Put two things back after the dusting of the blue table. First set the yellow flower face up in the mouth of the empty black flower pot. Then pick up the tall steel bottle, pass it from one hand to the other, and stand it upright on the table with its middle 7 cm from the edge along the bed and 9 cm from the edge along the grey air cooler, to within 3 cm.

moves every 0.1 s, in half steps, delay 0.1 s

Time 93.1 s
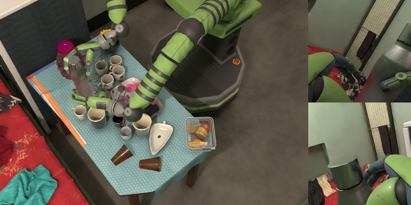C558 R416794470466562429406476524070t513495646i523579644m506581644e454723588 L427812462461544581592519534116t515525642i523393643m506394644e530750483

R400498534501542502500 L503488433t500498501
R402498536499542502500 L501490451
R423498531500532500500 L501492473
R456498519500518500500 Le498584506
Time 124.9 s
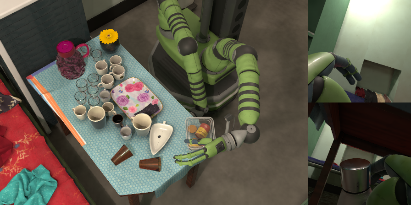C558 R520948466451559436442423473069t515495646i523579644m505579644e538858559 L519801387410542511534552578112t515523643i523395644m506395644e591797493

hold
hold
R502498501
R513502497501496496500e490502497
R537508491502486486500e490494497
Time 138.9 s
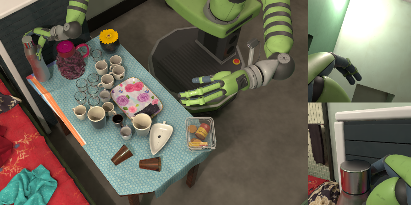C558 R356815517443578473430471565069t515495646i523579645m506579645e438739597 L519701387410542511534552578112t515523643i523395644m506395644e591697493

R501528504
R501518502
hold
hold
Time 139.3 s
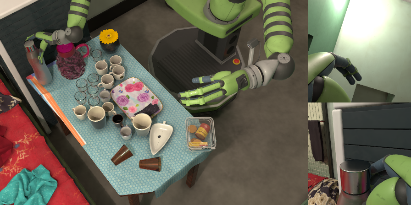C558 R356821518443578473429471565069t515495646i523579645m506579645e437742596 L519701387410542511534552578112t515523643i523395644m506395644e591697493

hold
hold
R501500502
R501502502
hold
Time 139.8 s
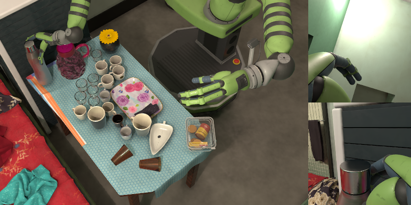C558 R356821517443578473429471565069t515495646i523579645m506579645e437743596 L519701387410542511534552578112t515523643i523395644m506395644e591697493

R499502502
R499502502
R499504502
R499504504
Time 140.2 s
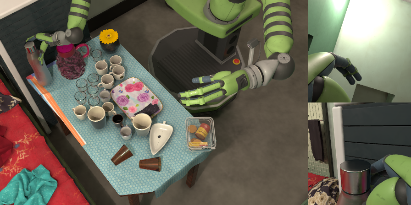C558 R356822517443578473429471565069t515495646i523579645m506579645e437743596 L519701387410542511534552578112t515523643i523395644m506395644e591697493

R501504504
R501502504
R501502502
R501504502
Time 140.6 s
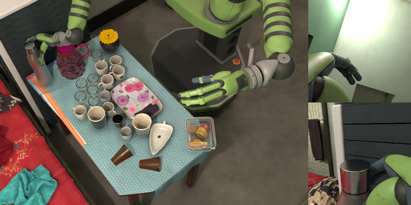C558 R356823518443578473429471565069t515495646i523579645m506579645e437744595 L519701387410542511534552578112t515523643i523395644m506395644e591697493

R501506502
R501496502
hold
hold
hold
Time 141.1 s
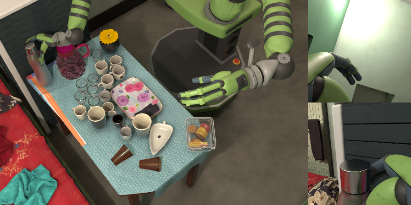C558 R356823517443578473429471565069t515495646i523579645m506579645e437744595 L519701387410542511534552578112t515523643i523395644m506395644e591697493

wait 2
R499498504t501515503i499486498m500494499
Rt500501500i500499500m500499500
Rt500499502i500501500m500501500
Rt501505501i500501500m500501500
Rt500498499i500502500m500502500
Rt500496498i500503500m500503500
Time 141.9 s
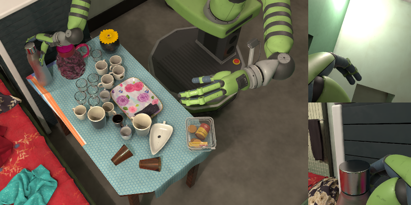C558 R356823518443578473429471565071t515495647i523581645m506580646e437744595 L519701387410542511534552578112t515523643i523395644m506395644e591697493

R501498502t500490499i499511499m500511499
Rt500480495i499520498m500521498
Rt500483496i500517499
Rt500491497i500508500m500509499
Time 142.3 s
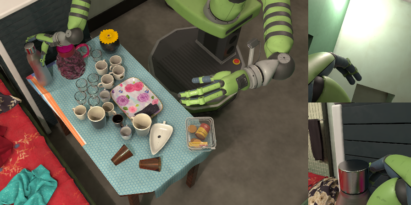C558 R356823518443578473429471565094t515484645i523594644m506593645e437744595 L519701387410542511534552578112t515523643i523395644m506395644e591697493

Rt500499500
Rt500502501
Rt500503501
Rt500504501
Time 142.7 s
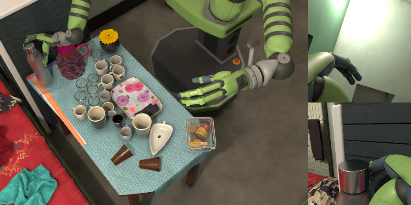C558 R356823518443578473429471565111t515476642i523602644m506602644e437744595 L519701387410542511534552578112t515523643i523395644m506395644e591697493

Rt500503500
hold
R501492504
R503476505
R504456507
